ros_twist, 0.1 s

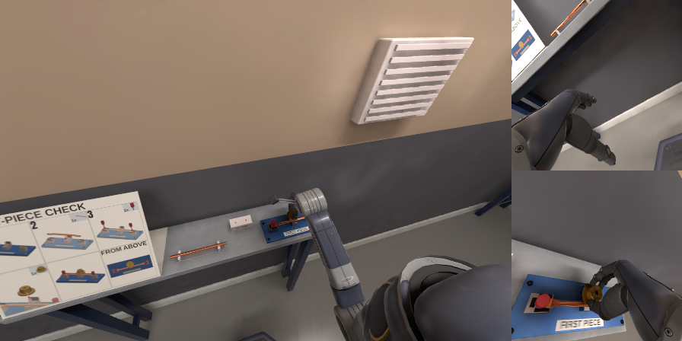R 477 -276 949, 0 0 -100, 92 -39 0, 23, tips 13 29 124, 25 68 126, 6 66 124, -10 41 57, -22 41 51. L 169 172 698, 23 0 -97, -97 -8 -23, 96, tips 15 12 123, 21 -106 124, 4 -106 125, -13 -107 122, -28 -104 102. Base. Head -15 40. Camera 113 -22 1526, 74 -20 -64, -26 -97 0

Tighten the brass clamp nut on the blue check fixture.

right_twist: {linear: {x: 0.000, y: 0.000, z: 0.000}, angular: {x: -0.03, y: -0.04, z: -1.90}}
right_gripper: {position: 0.008}
right_thumb: {thumb_x: 0.000, thumb_y: 0.000, thumb_z: 0.000}
right_index: {index_x: 0.000, index_y: 0.000, index_z: 0.000}
right_middle: {middle_x: 0.000, middle_y: 0.000, middle_z: 0.000}
right_ring: {ring_x: 0.000, ring_y: 0.000, ring_z: 0.000}
right_little: {little_x: 0.000, little_y: 0.000, little_z: 0.000}
left_twist: {linear: {x: 0.003, y: 0.001, z: -0.001}, angular: {x: 0.00, y: 0.00, z: 0.00}}
left_gripper: {position: 0.096}
left_thumb: {thumb_x: 0.000, thumb_y: 0.000, thumb_z: 0.000}
left_index: {index_x: 0.000, index_y: 0.000, index_z: 0.000}
left_middle: {middle_x: 0.000, middle_y: 0.000, middle_z: 0.000}
left_ring: {ring_x: 0.000, ring_y: 0.000, ring_z: 0.000}
left_little: {little_x: 0.000, little_y: 0.000, little_z: 0.000}
cmd_vel: {linear: {x: 0.000, y: 0.000}, angular: {z: 0.00}}
head: {pan: 0.00, tilt: 0.00}
